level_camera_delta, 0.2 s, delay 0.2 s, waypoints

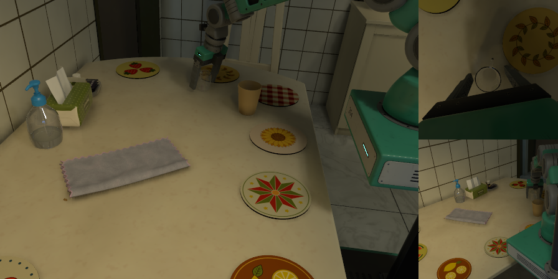R 7 569 1230, -19 97 18, 71 0 70, 86. Camera 1357, 3 55 83, 100 -5 0

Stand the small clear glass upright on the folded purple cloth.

R500500500500500500463
